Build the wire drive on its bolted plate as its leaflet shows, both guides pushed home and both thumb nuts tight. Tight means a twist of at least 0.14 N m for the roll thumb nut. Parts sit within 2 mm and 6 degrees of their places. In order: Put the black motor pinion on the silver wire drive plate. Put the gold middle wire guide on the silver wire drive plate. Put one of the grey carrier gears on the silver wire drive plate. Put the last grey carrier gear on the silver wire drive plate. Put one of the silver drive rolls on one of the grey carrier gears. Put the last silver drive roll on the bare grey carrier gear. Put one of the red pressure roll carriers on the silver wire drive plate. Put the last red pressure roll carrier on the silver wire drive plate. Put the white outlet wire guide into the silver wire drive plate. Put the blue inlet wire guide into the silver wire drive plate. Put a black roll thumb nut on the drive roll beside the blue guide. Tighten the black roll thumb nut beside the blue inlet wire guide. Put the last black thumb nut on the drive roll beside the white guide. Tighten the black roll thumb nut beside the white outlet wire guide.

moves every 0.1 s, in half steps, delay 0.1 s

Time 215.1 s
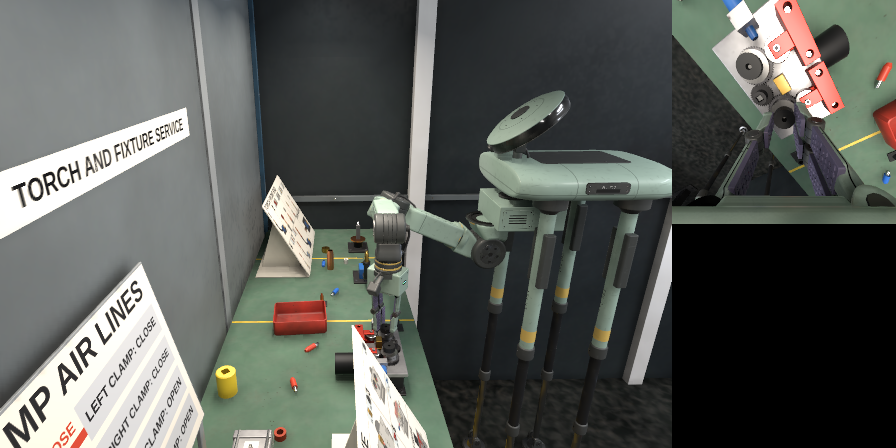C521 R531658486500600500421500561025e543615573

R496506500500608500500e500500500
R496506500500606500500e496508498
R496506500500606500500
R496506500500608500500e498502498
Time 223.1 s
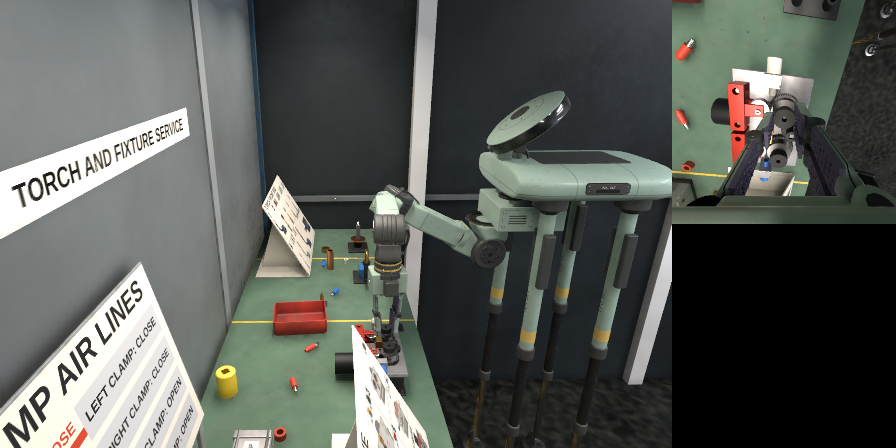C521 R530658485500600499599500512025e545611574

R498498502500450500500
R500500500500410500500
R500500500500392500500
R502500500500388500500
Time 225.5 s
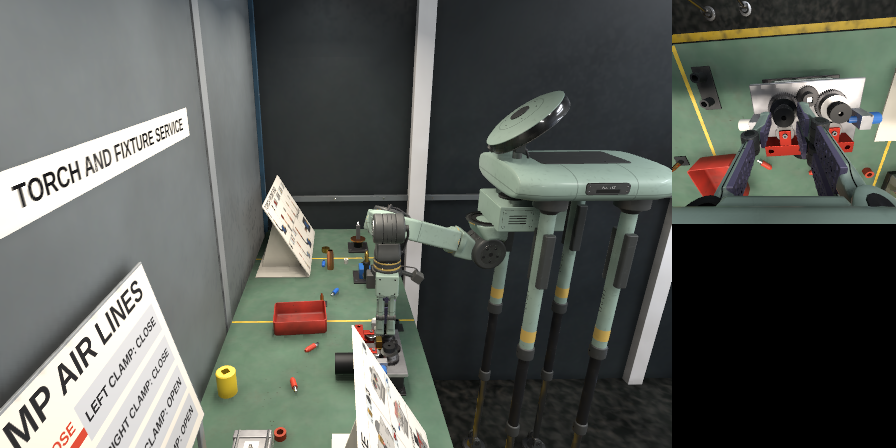C521 R530658485500600500504500400032e539625571

R502500500500390500500e504486504
R502498500500388500500
R500498498500388500500
R500502498500398500488
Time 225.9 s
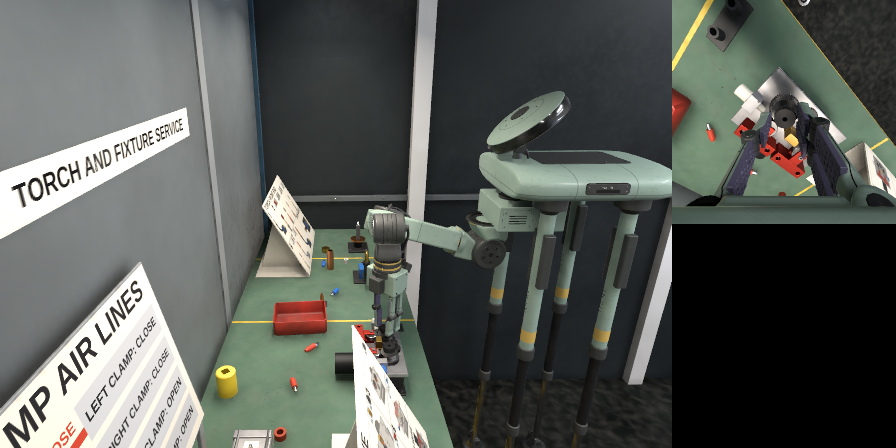C521 R530658485500600500577500437032e539625571

R500502500500436502500
R502500500500488502500
R498500502500546500500
R498500502500590500500
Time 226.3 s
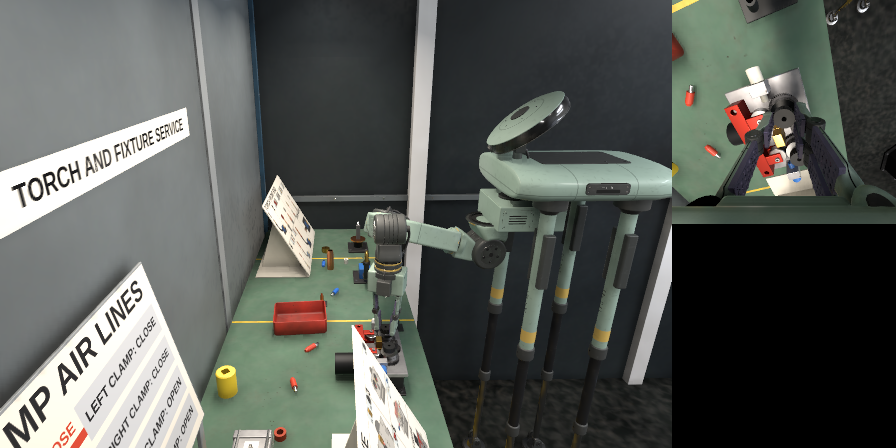C521 R530658485500600500593500464025e538627570

R498498502500608500493
R498498502500614500500
R498498502500612500504
R498498502500610500500
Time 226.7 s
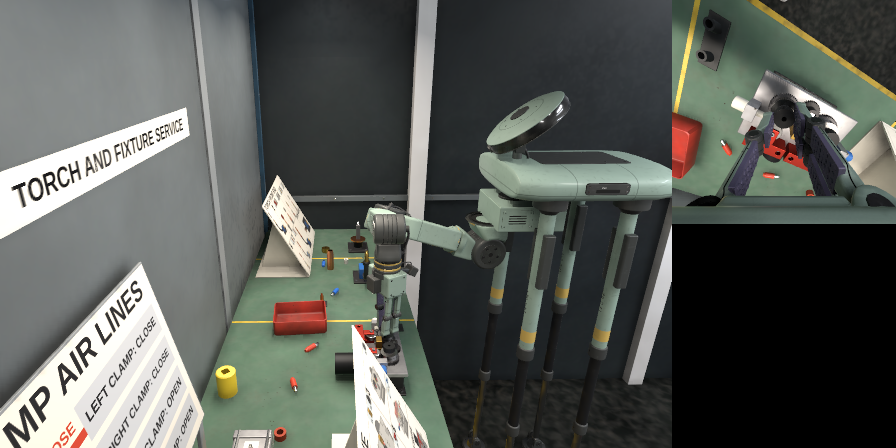C521 R530658485500600500539500408025e539624571

R498498502500612500500
R498498502500610500500
R498498500500610500500
R498498500500614500500
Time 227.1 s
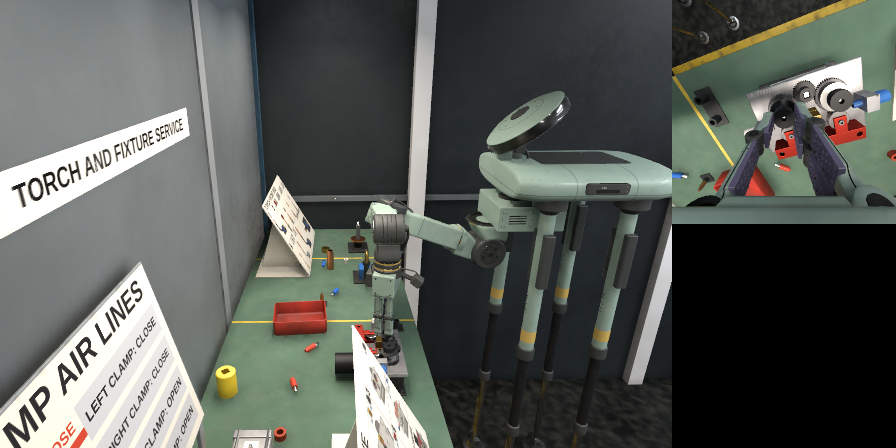C521 R530658486500600500458500409025e541620572

R498498500500610500500e513470507
R498498500500612502500e508482503
R498498500500612502500e502496500
R498498500500610500500
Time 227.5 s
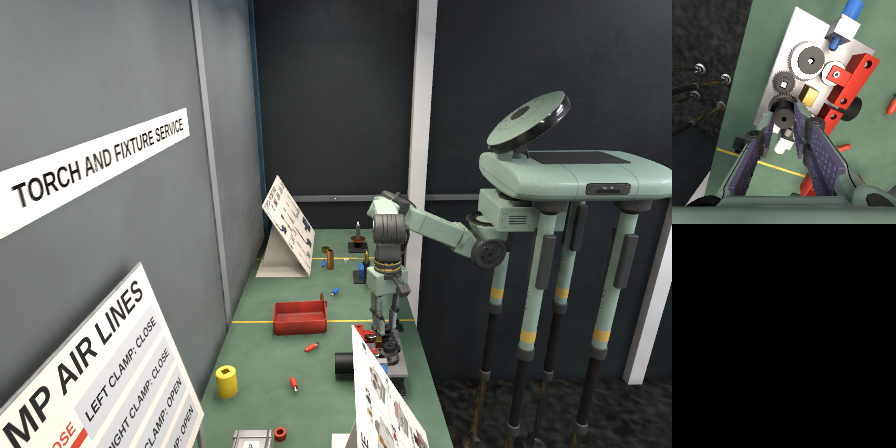C521 R530658486500600500405500470025e542616573

R498498500500612500500e498502500
R498498498500612502500
R498498498500612502500e500500500
R498498498498612502500e498504500
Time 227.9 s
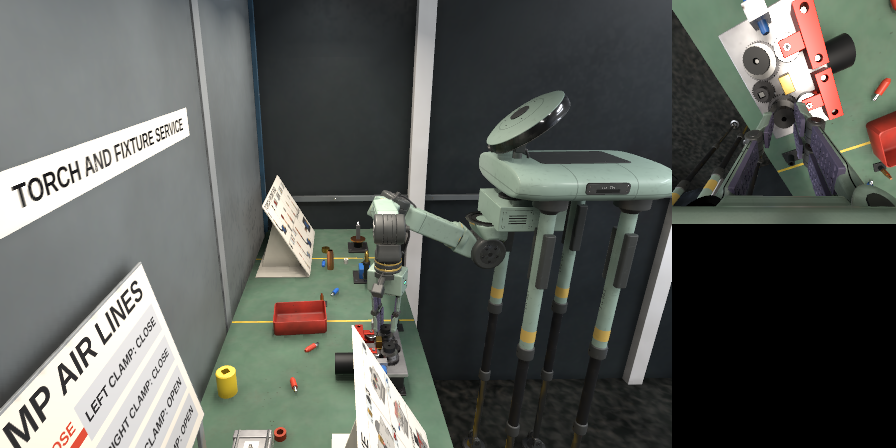C521 R531658486500600500413500550025e543615573

R496498498500612502500
R496498498500612502500e500502498
R496498500500612502500
R496498500500610502500e500500500
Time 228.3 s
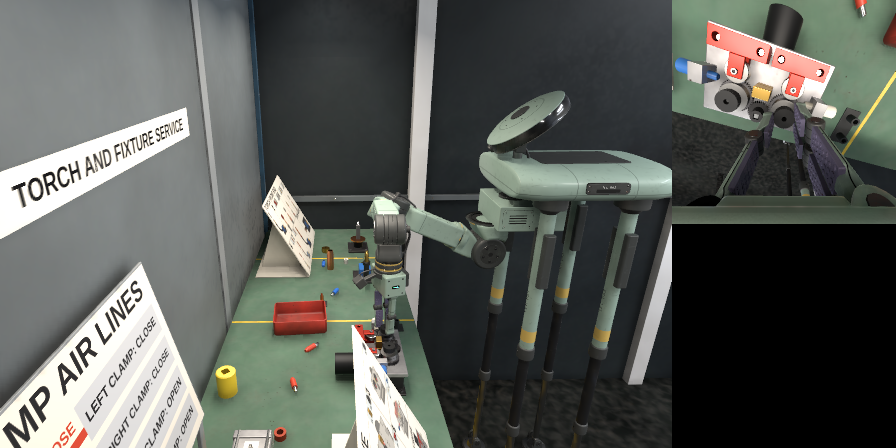C521 R531658486500600500479500598025e542616573

R496498500500612502500e500502500
R496498500500610502500
R496498500500612502500e500500498
R496498500500610502500
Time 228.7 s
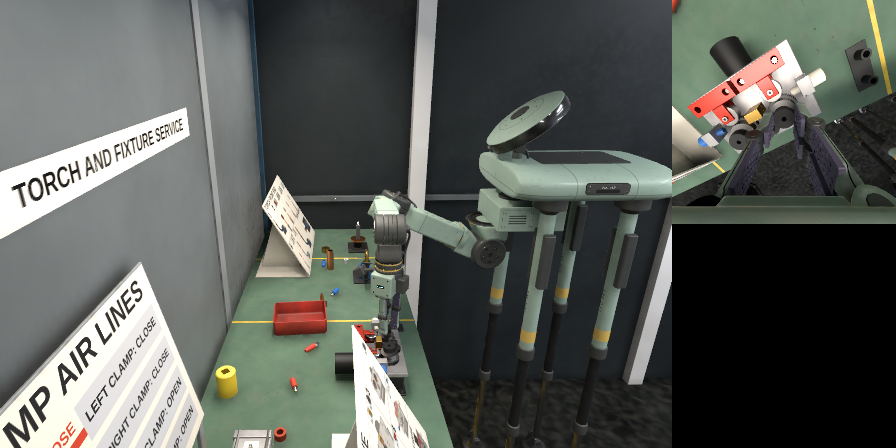C521 R531658485500600500559500581025e543615573

R496498500500612500500e506488501
R496498502500606500500
R496498502500564502500
hold
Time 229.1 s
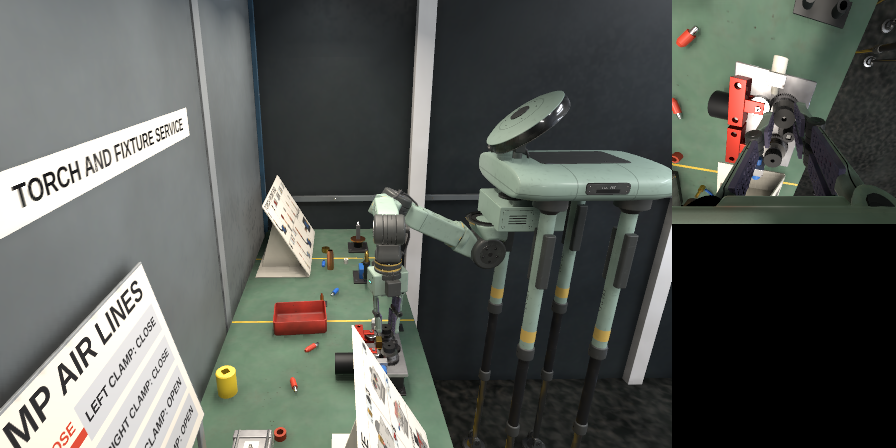C521 R531658485500600500598500517025e544613573

hold
hold
R498498502500498500515
R498498502500490500507
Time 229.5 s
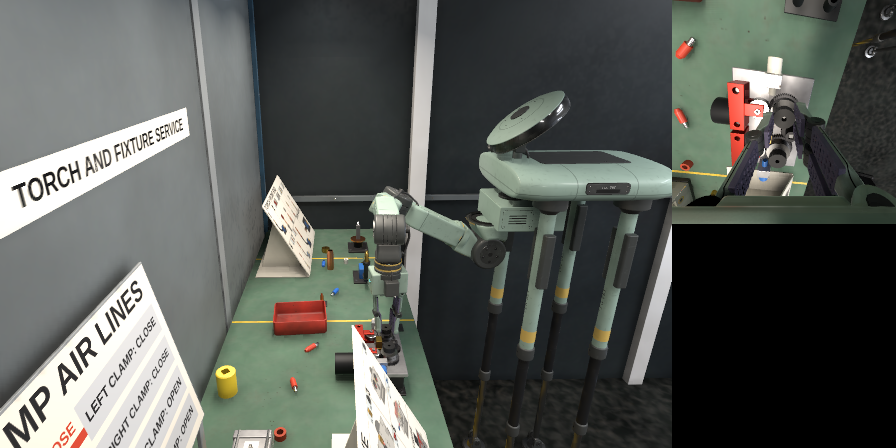C521 R531658485500600500599500514025e544612573

R498498500502450502500
R500500500502410502500
R502500500500392500500
R502500502500390500500
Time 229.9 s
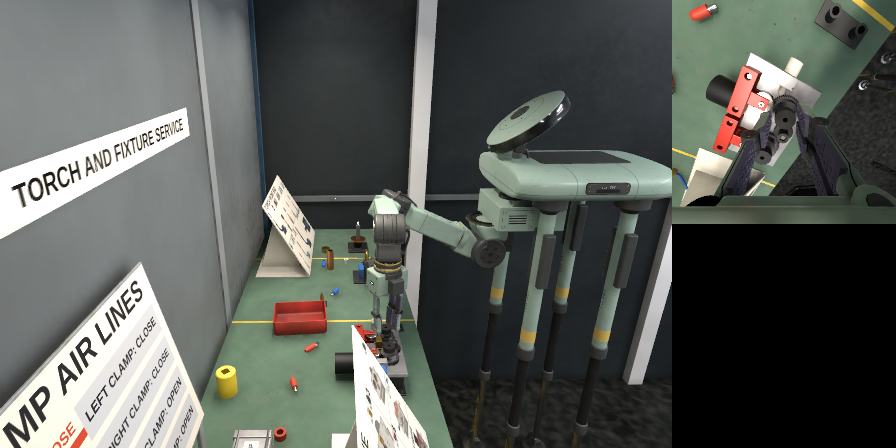C521 R530658485500600500583500555032e543614573

R500500500500386500500
R502502500500388500500
R500500500500388500500e489528495
R500500502500390500500
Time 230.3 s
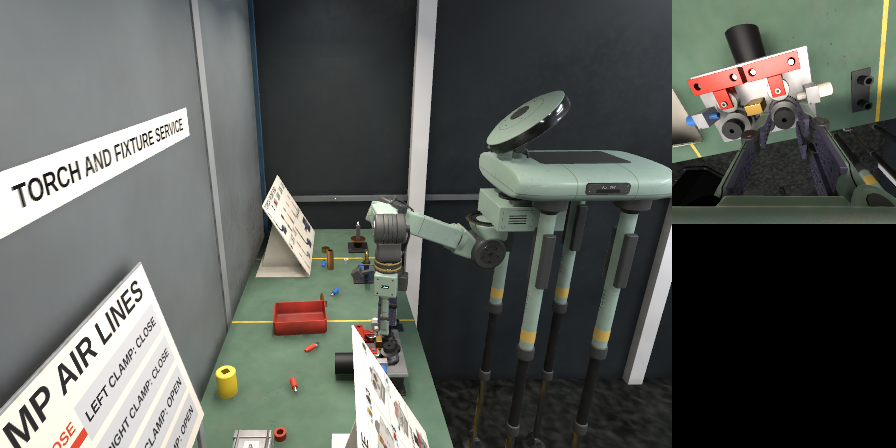C521 R531658486500600500514500599032e541619573

R500500500500388500500
R498500500500388502500
R498500500500390500500
R500500502502388500500
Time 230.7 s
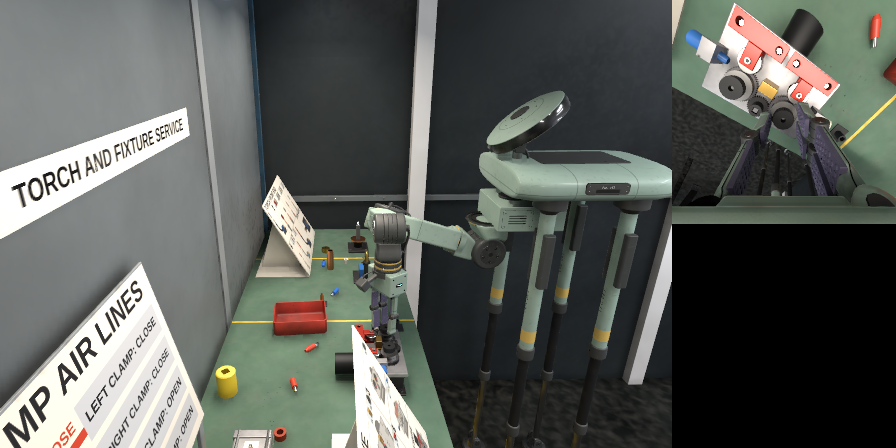C521 R530658486500600500436500577032e539624572

R500500500502388500500e502498500
R500500500500388500500
R498500500500390500500
R498502500500388500500e498506498
